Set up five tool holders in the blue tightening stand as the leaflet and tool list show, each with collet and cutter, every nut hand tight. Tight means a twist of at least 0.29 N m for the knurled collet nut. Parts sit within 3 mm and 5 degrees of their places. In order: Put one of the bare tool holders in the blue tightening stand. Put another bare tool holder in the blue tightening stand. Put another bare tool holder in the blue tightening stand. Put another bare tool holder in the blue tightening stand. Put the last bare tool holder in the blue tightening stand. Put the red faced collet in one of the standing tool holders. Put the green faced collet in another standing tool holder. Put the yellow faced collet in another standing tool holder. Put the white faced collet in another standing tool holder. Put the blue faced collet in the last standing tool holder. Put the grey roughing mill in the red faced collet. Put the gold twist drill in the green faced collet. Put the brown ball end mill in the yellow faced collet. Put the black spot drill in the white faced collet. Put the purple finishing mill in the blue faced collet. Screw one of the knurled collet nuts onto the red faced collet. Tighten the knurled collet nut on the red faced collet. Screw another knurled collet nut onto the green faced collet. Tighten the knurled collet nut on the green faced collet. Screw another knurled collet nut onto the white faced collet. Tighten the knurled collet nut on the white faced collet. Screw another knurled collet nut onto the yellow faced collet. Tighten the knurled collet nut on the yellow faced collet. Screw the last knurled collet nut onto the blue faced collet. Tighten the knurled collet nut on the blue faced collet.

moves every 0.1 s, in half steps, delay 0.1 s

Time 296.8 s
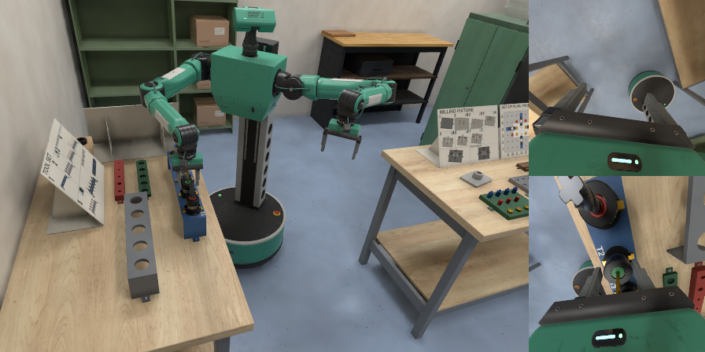C534 R442705533500600500403500475056e395648614 L586666546501600500407501537110e641626620

R498498502500500500500
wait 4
R500498504
R502498504
hold
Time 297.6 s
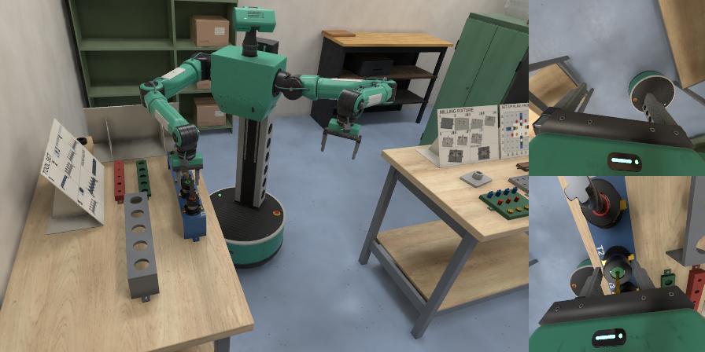C534 R442705533500600500404500473056e395648614 L586666546501600500407501537110e641626620

R500498502
hold
hold
R500498504500500500460
R500498504500500500460
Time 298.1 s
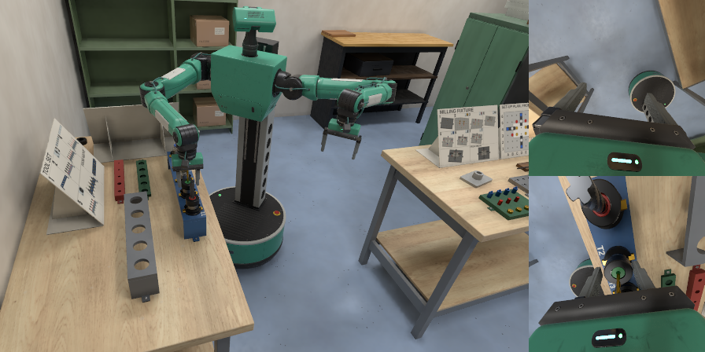C534 R442705533500600500404500473056e395648614 L586666546501600500407501537110e641626620

R500498502500500500460
R504498504500500500490
R504498504500524500490
R502498504500568500490
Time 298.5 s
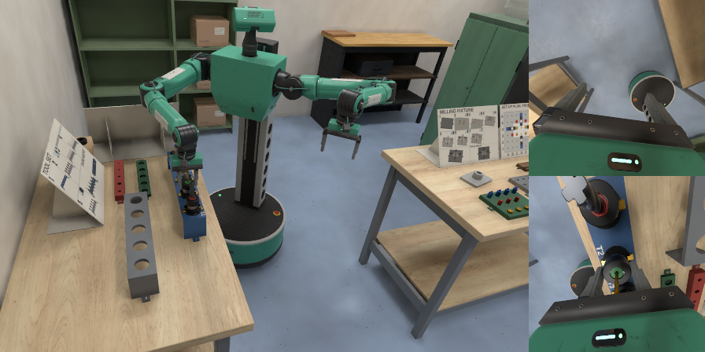C534 R442705533500600500403500475049e395648614 L586666546501600500407501537110e641626620

R504498504500598500500e506512498
R504498504500608500500
R504498504502612500500
R504498504502612500500
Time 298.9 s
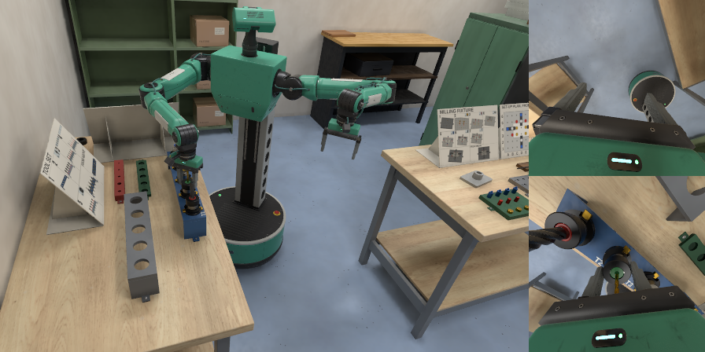C534 R442705533500600500410500544049e395649614 L586666546501600500407501537110e641626620

R504498504502612500500
R504498504500612500500
R504498504502610500500
R504498504502610500500
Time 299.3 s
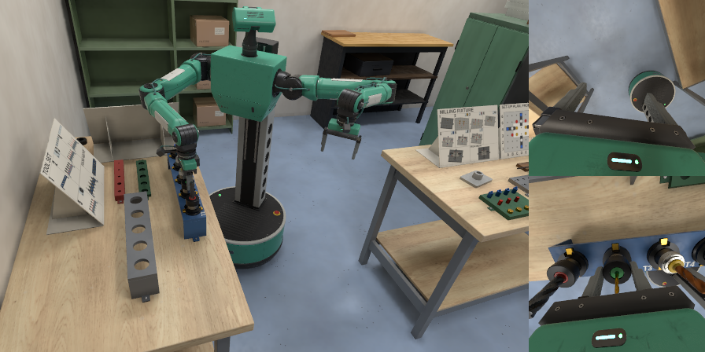C534 R442705533500600500472500596049e395649614 L586666546501600500407501537110e641626620

R504498504502612500500
R504498504502612500500
R504498504502610498500
R504498504502610498500
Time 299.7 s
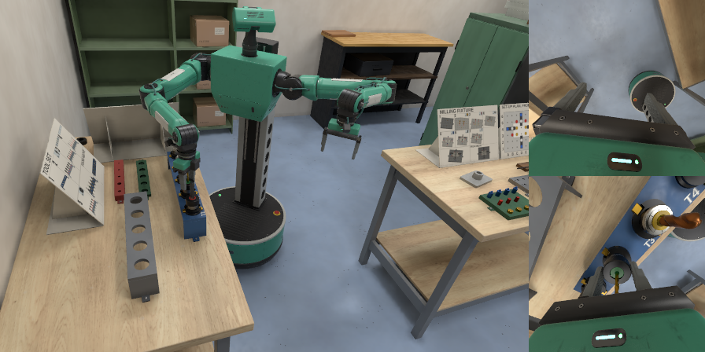C534 R442705533499600500550501586049e395650614 L586666546501600500407501537110e641626620

R504498504502612498500
R504498504502612498500
R504498502502612498500
R504498502502612498500
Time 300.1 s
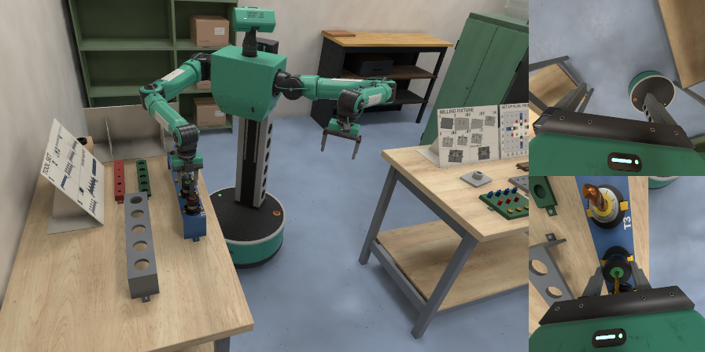C534 R442705533499600500598501522049e395651614 L586666546501600500407501537110e641626620

R504498502500612498500e508514498
R504498502500612498500
R504498502500610498500
R504498502500612500500
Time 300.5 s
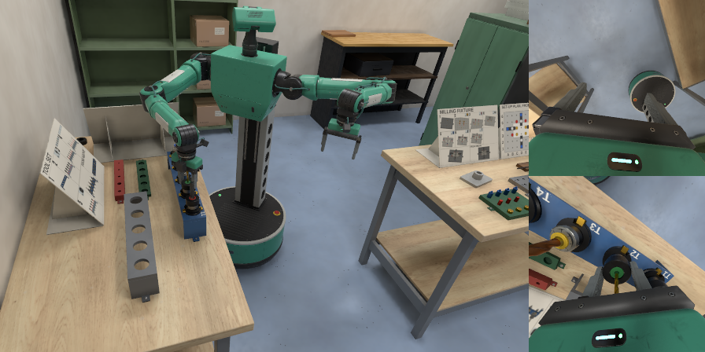C534 R442705533500600500582500443049e396652614 L586666546501600500407501537110e641626620

R504498502500612500500
R504498502500610500500
R502498502500610500500
R502498502500612500500
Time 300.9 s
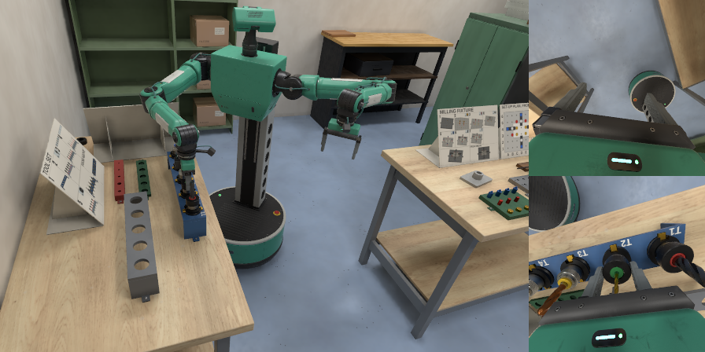C534 R442705533500600500515500401049e396654614 L586666546501600500407501537110e641626620

R502498502502612500500
R502498502502610500500
R502498504500588500510
R502498504500544498508
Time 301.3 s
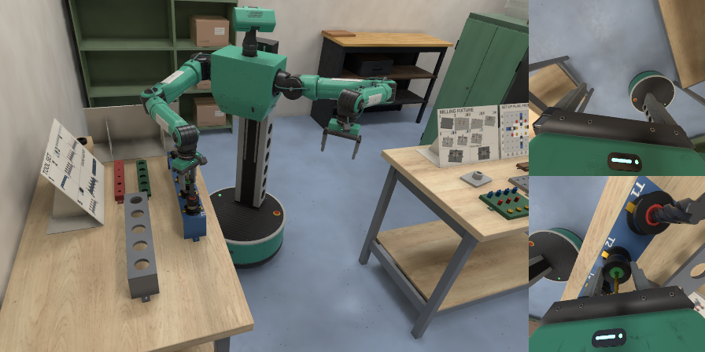C534 R442705533500600500440500420049e396655614 L586666546501600500407501537110e641626620

hold
R500496502500502500500
hold
hold
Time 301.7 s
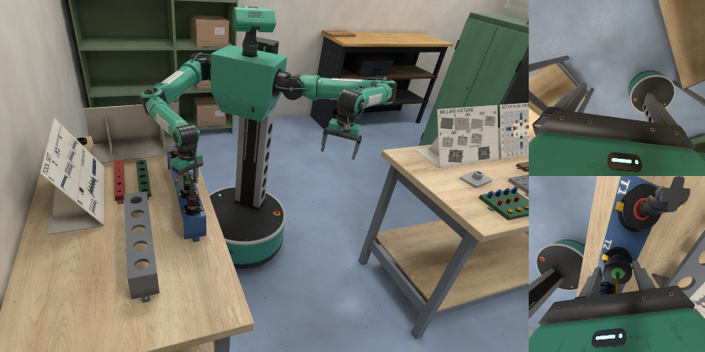C534 R442705533500600500431500427057e396655614 L586666546501600500407501537110e641626620

hold
R498498504500454500500
R498498504500408500500
R500498504500392500500
R500498504500392500500
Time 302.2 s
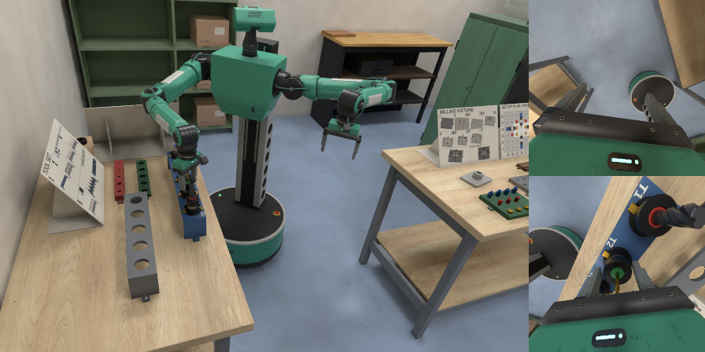C534 R442705533500600500459500409057e396655614 L586666546501600500407501537110e641626620

R500498502498390498500
R498498502498388498500
R498498504498388500500
R500498504498390500500
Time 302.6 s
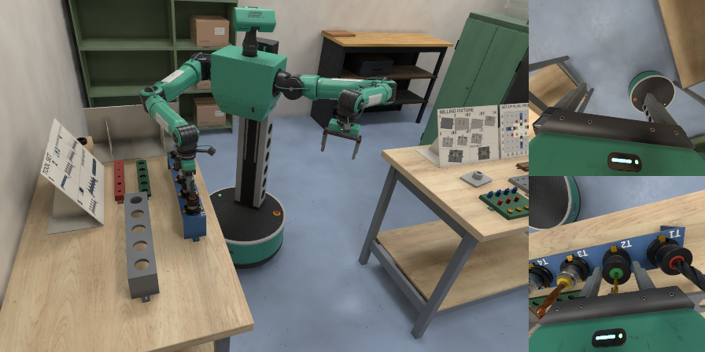C534 R442705533501600500538500407057e396653614 L586666546501600500407501537110e641626620

R500498502500390500500
R498498502500390500500
R500498504498390500500
R500498504498390498500
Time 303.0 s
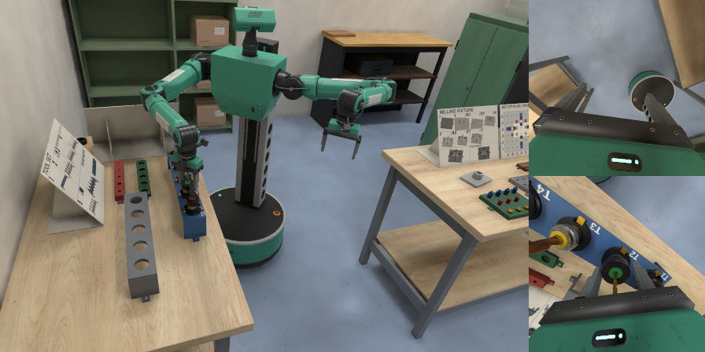C534 R442705533500600501594500465057e396652614 L586666546501600500407501537110e641626620

R498498504500390498500
R498498502498390500500
R500498502498390500500
R500498502500390500500
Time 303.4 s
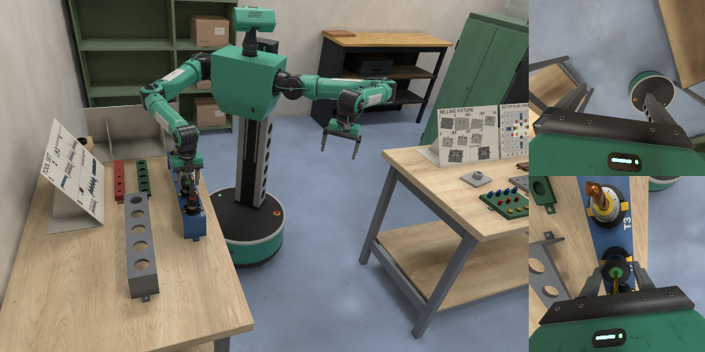C534 R442705533500600500590500544057e395650614 L586666546501600500407501537110e641626620

R500498504500388498500
R500498504498390498500
R498496502498390500500
R498496502498390500500
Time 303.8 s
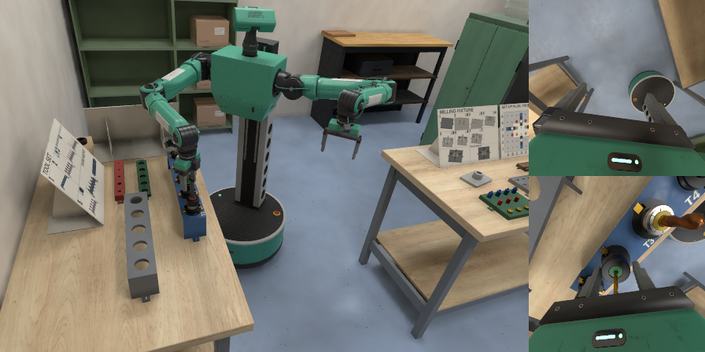C534 R443705533500600500528500596057e395650614 L586666546501600500407501537110e641626620

R498498504500390500500
R498498504500390500500
R500498502500390498500
R500498502500390498500
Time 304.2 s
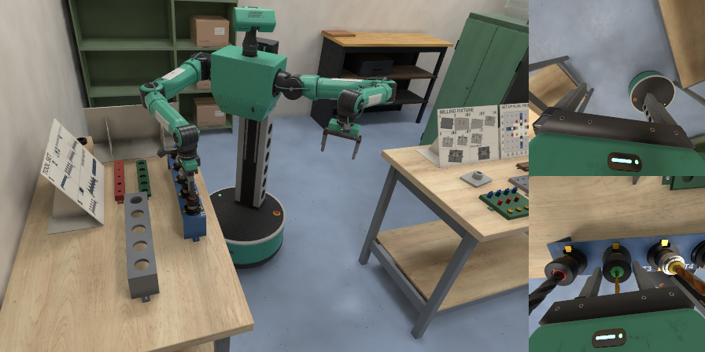C534 R442705533500600500449500586057e395649614 L586666546501600500407501537110e641626620

R500498504498390500500
R500498504498390500500
R498498504500390500500
R498498502500398500500
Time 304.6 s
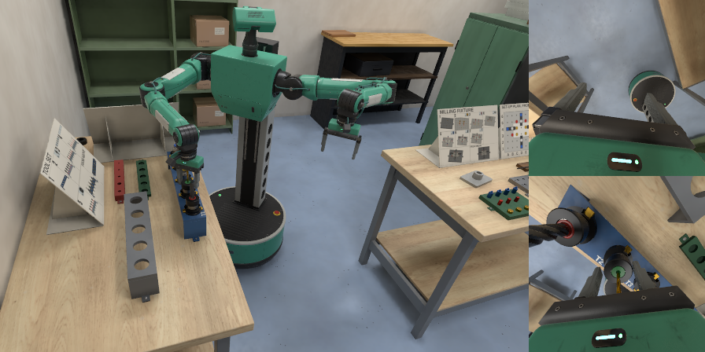C534 R442705533500600500402500522057e395648614 L586666546501600500407501537110e641626620

R500498502498436500500
R500498504498476500500
R498498504500496500500
hold
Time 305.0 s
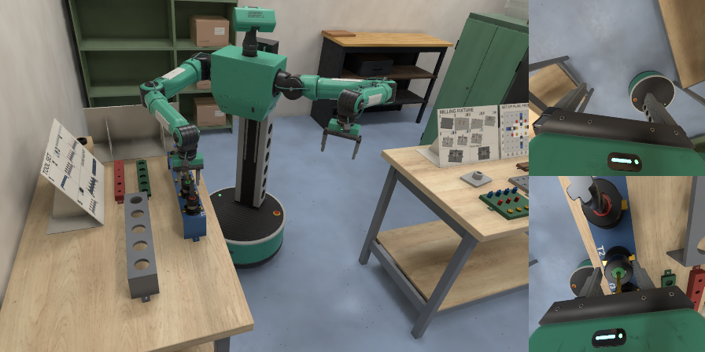C534 R442705533500600500404500473057e395648614 L586666546501600500407501537110e641626620

hold
R500498502500500500460
R500498502500500500460
R502498504500500498460
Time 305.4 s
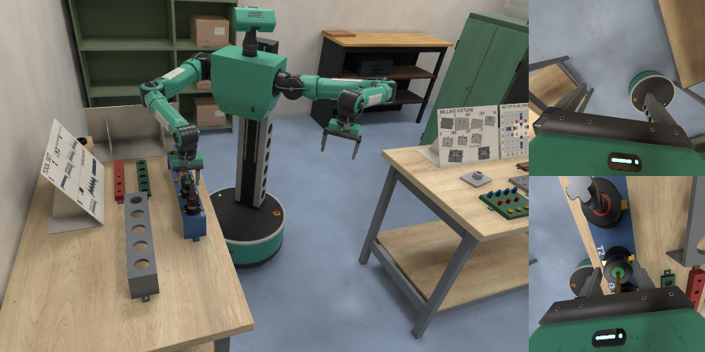C534 R442705533500600500404500473051e395648614 L586666546501600500407501537110e641626620

R504498504500500500490
R504498504500508500490
R504498504500546498490
R504498504500586498500e504514500
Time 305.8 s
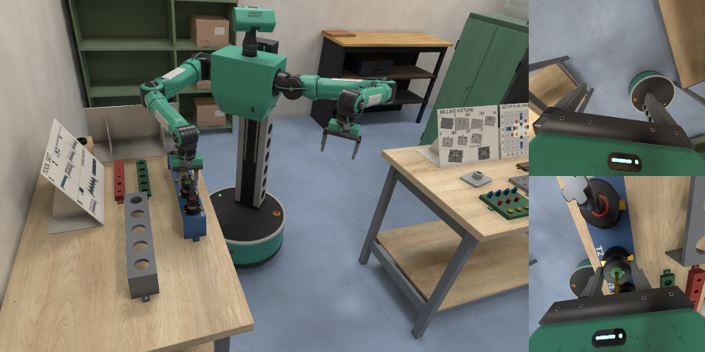C534 R442705533500600500403500475049e395648614 L586666546501600500407501537110e641626620

R504498504500606500500
R504498504500610500500
R504498504500610500500
R504498504502610500500
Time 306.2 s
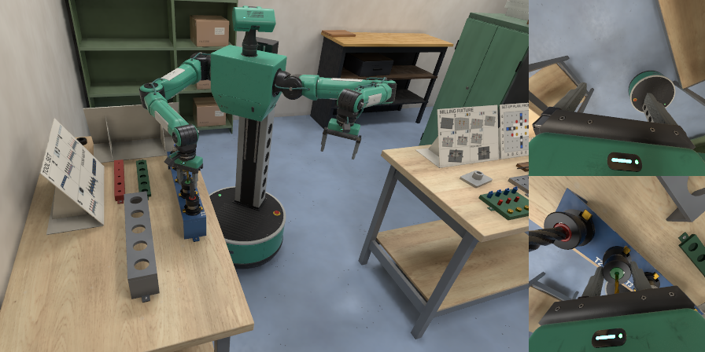C534 R442705533500600500410500544049e395649614 L586666546501600500407501537110e641626620

R504498504502610500500
R504498504500610500500
R504498504500610500500
R504498504502612500500
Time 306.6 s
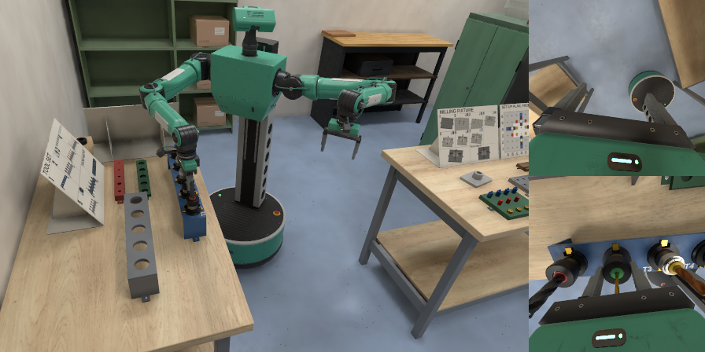C534 R442705533500600500469500595049e395650614 L586666546501600500407501537110e641626620

R504498504502612500500
R504498504502610498500
R504498502500610498500
R504498502500612500500
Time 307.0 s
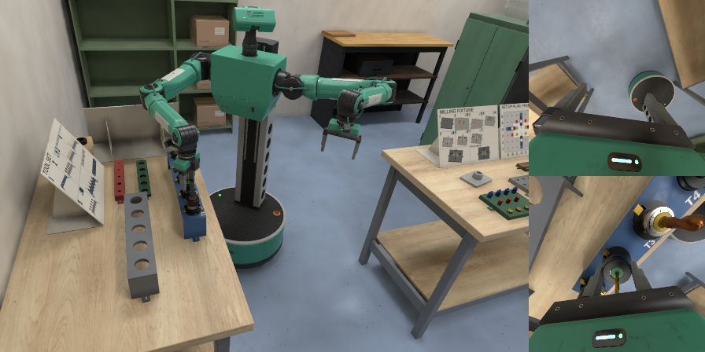C534 R442705533500600500548500588049e395650614 L586666546501600500407501537110e641626620

R504498502500610500500
R504498502500610500500
R504498502500610500500
R504498502500610500500
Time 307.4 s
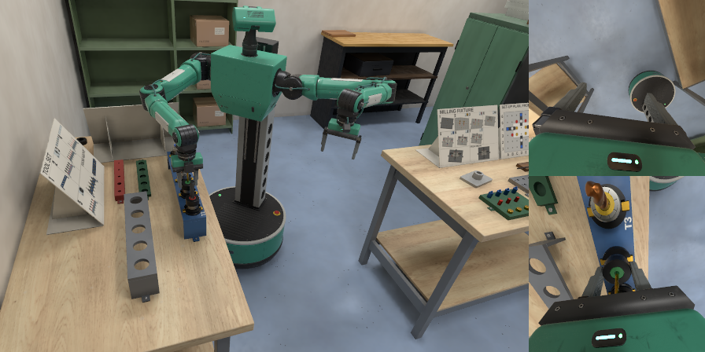C534 R442705533500600500597500525049e395651614 L586666546501600500407501537110e641626620

R504498502500610500500
R504498502500612500500
R504498502500610500500
R504498502500610500500
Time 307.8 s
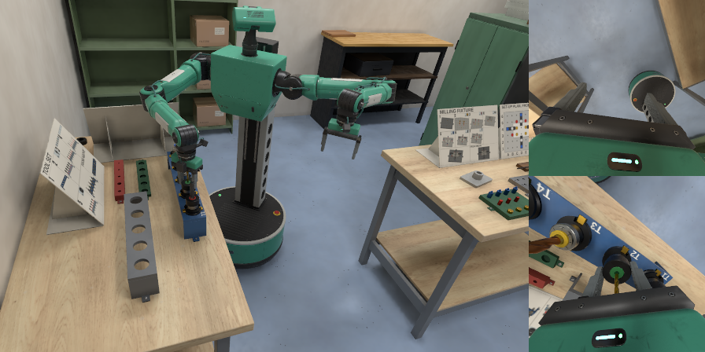C534 R442705533500600500584500446049e396652614 L586666546501600500407501537110e641626620

R504498502500610500500
R504498504500612500500
R504498502500614498500e508516498
R500498502502608500500
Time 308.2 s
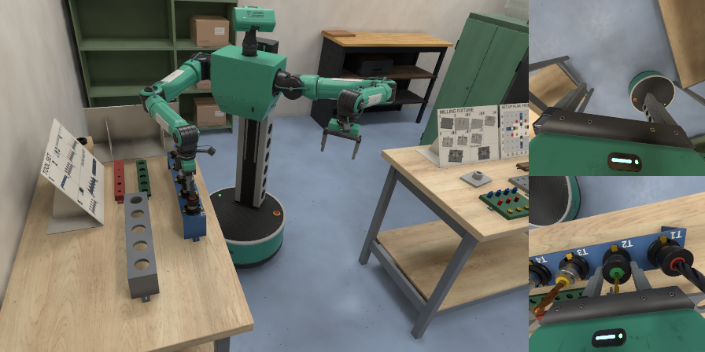C534 R442705533500600500521500402050e396653614 L586666546501600500407501537110e641626620

R498498504502568500500
R498498504502528500500
hold
hold
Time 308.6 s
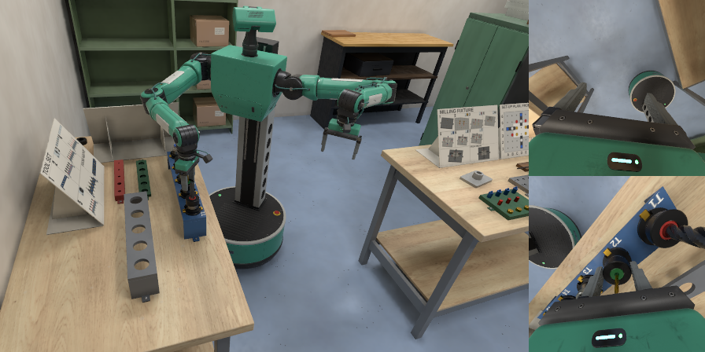C534 R442705533500600500471500404050e396655614 L586666546501600500407501537110e641626620

R500498504500502500510
hold
hold
hold
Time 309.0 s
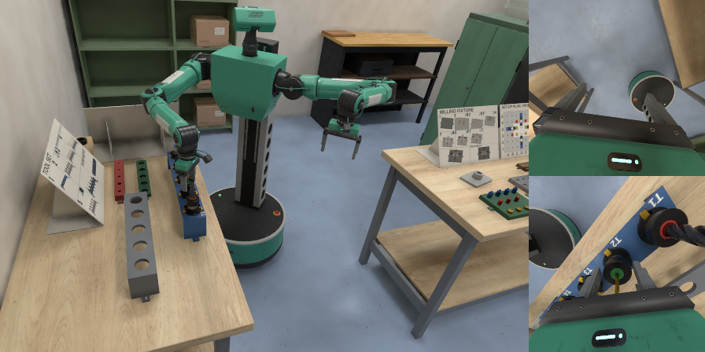C534 R442705533500600501470501405059e396655614 L586666546501600500407501537110e641626620

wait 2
R498498504498500500460
R498498504498500500460
R498498502500500500460
R500498504500500500490
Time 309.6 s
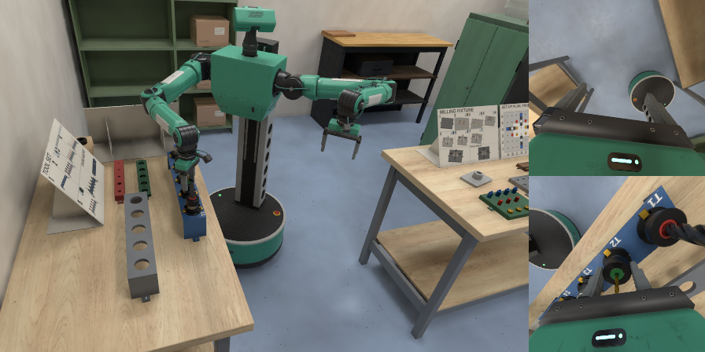C534 R442705533500600500470500405049e396655614 L586666546501600500407501537110e641626620

R500498504500504500490
R500498504500510500490
R500498504500512500500
hold
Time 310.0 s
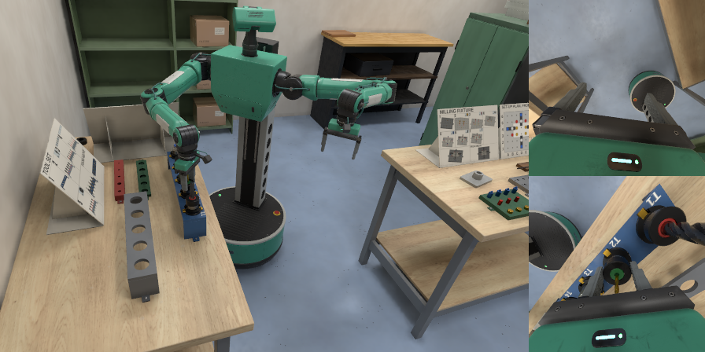C534 R442705533500600500466500406049e396655614 L586666546501600500407501537110e641626620

hold
hold
R498498504500502500511
hold
hold
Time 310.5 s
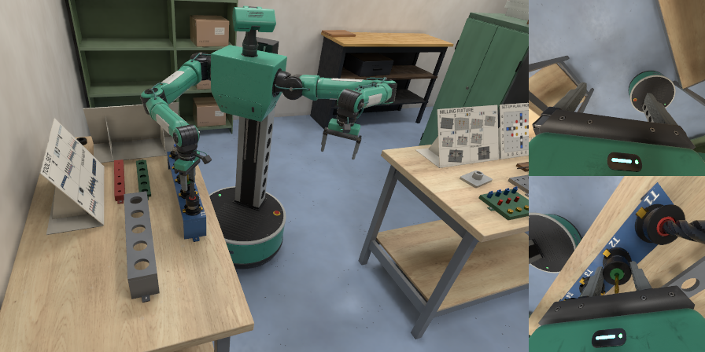C534 R442705533500600500464500407052e396655614 L586666546501600500407501537110e641626620

R500498504
R500492504
R500482502
R498464502
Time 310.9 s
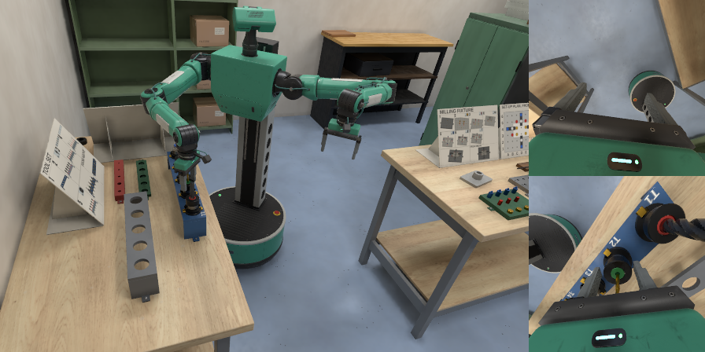C534 R442705533500600500464500407060e396655614 L586666546501600500407501537110e641626620

R498446504
R498432504
R498428502
R500438502
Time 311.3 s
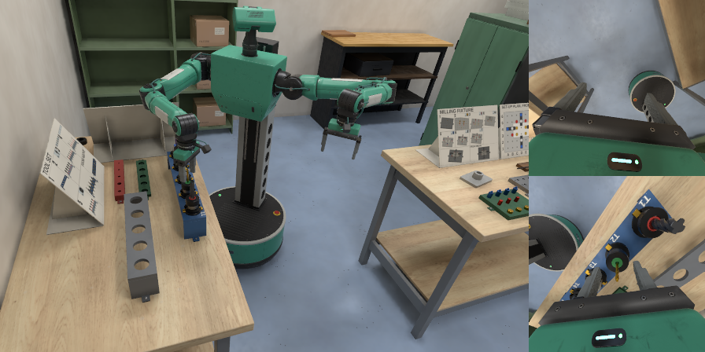C534 R442693533500600500464500407060e396650614 L586666546501600500407501537110e641626620

R500456502
R498476504
R498490504
hold
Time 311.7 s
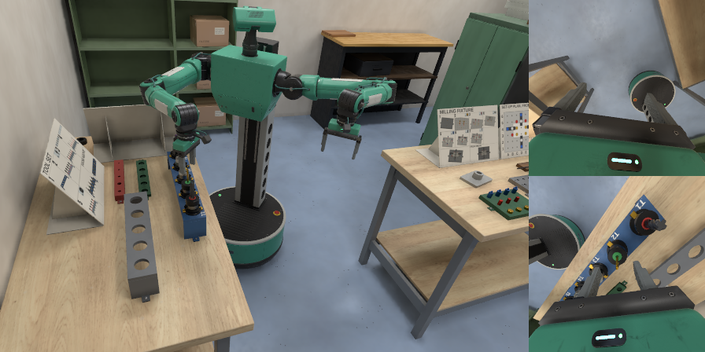C534 R442685533500600500464500407060e396644613 L586666546501600500407501537110e641626620

hold
R500494502 L500494504
R500484502e506490498 L500484504e498480498
R498470504e504474498 L500470506e498466498
R498458504e504460498 L500456506e498454500
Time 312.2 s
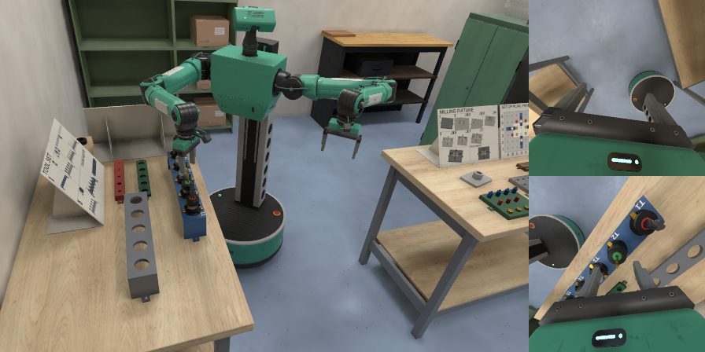C534 R442684533500600500464500407060e397643613 L586665546501600500407501537110e641624620

R498450504e506456498 L500448506e496448500
R500454504e508462496 L500454504e496454498
R500464504e506468498 L500464504e498460498
R500464502e506466498 L500464504e498460498
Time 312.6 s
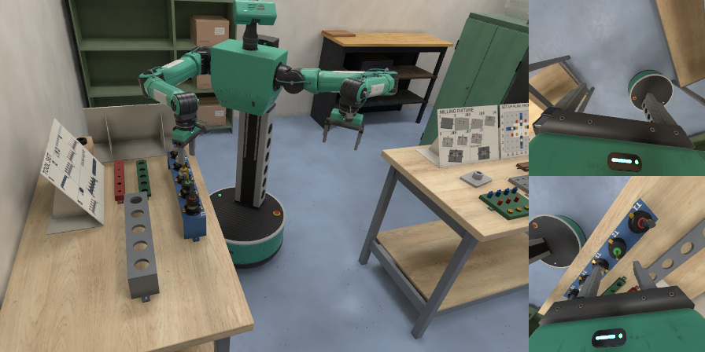C534 R442674533500600500464500407060e396635613 L586655546501600500407501537110e641615620

R498462502e506464498 L500462504e498458498
R498462504e506464498 L500462504e498458498
R498462504e506464498 L500462504e498458498
R498462504e506464498 L500462504e498458498
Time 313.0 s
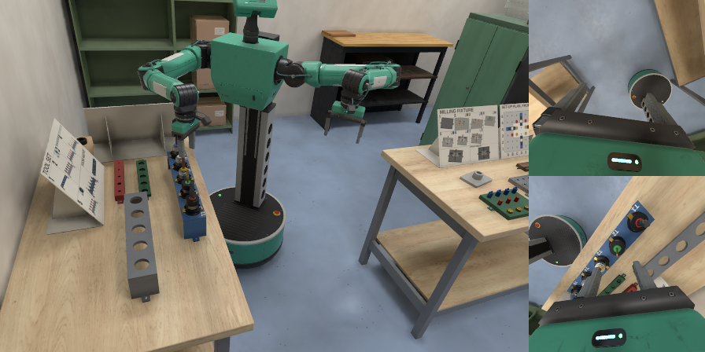C534 R442667533500600500464500407060e396627613 L586648546501600500407501537110e641608620

R500460504e506462498 L500460504e498456498
R500460504e506462498 L500458504e498456498
R500462504e506464498 L500462506e498460498
R498474504e506472498 L500474506e500468498
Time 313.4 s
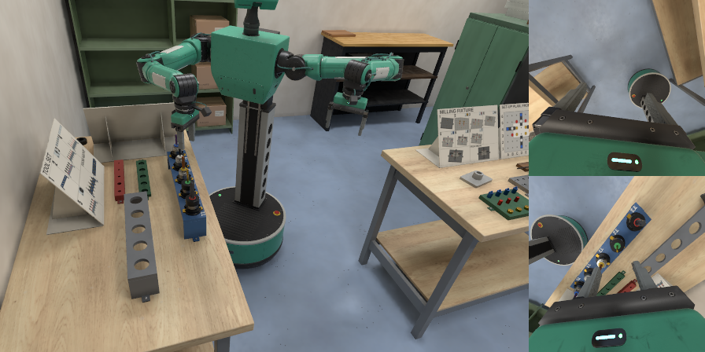C534 R442659533500600500464500407060e396619613 L586639546501600500407501537110e641600620

R498488502
hold
hold
hold
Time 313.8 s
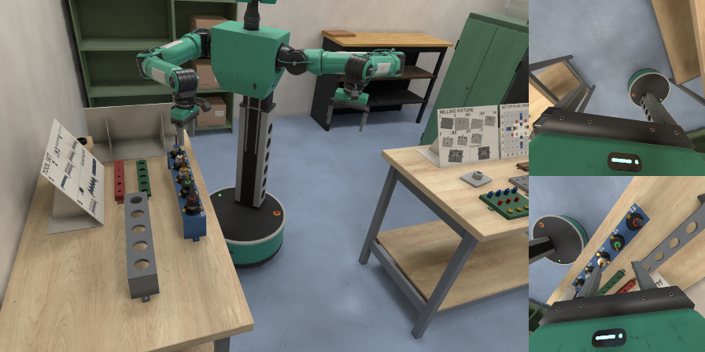C534 R442656533500600500464500407060e396615613 L586637546501600500407501537110e641596620

hold
R485496515500496500508
R471498527500490500500
R448502545500482500500
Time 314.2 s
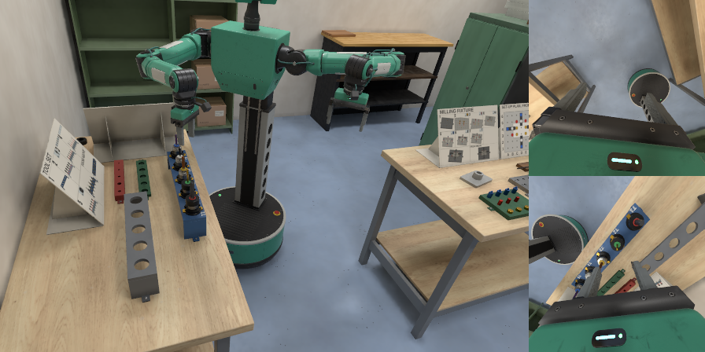C534 R441656533500600500465500406068e395615614 L586636546501600500407501537110e641596620

R427504560500476498500
R414504568500472498500
R412504570500472500500
R414504572500472500500
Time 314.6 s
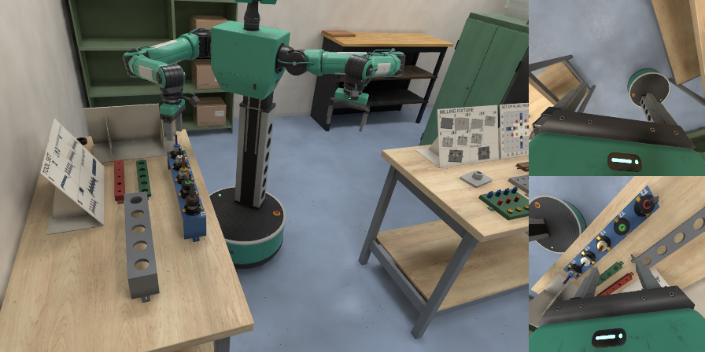C534 R428657544500600500481500402068e378618623 L585636546501600500407501537110e641596620

R416504572500470500500
R414504572500470500500
R412504572500470500500
R412504570502470500500
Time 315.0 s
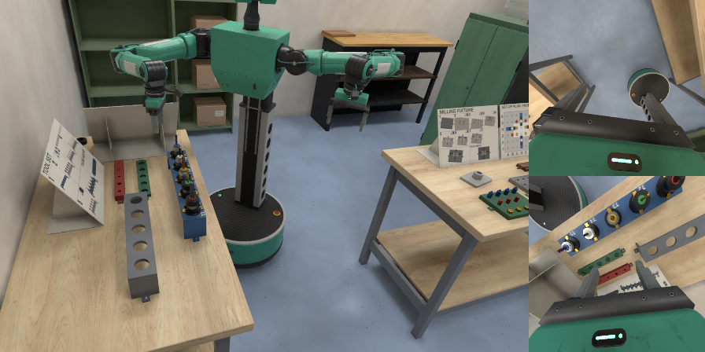C534 R409658559500600499502499400068e361620638 L586636546501600500407501537110e641596620

R414506570502470500500
R414506570500472500500
R414504572500472500500
R414504572500470500500
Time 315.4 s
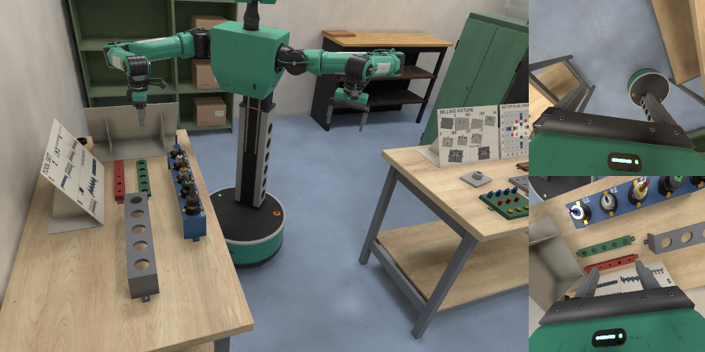C534 R391660574500600500524500403068e348621655 L586636546501600500407501537110e641596620

R414506570500470500500
R414506570500472500500
R414504570500472500500
R414506570502470502500
